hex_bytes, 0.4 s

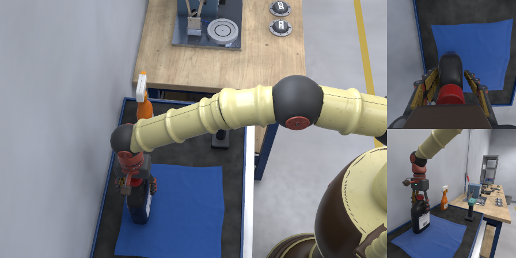R -152 1200 542, 0 100 0, 100 0 -9, 72. Camera 1344, 1 85 53, 100 -1 0

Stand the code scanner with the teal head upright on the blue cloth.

7FD7F96AF80281C7FF632
